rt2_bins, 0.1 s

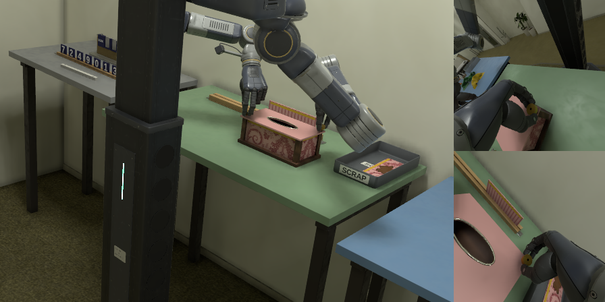R 508 -106 111, -1 0 -100, 96 28 0, 18, tips 16 30 124, 24 63 125, 6 63 125, -10 42 57, -22 41 52. L 404 112 111, 0 0 -100, 60 80 0, 18, tips 15 -30 124, 24 -63 125, 6 -63 124, -10 -43 56, -22 -41 51. Base. Camera -1059 -1070 764, 70 60 -39, 68 -73 10

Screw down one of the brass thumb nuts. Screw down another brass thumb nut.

0 128 127 128 127 128 106 246 127 123 129 128 131 129 128 131 129 128 128 128 128 128 128 128 128 129 128 128 107 246 128 131 129 129 125 129 128 126 128 128 128 128 128 128 128 128 128 128
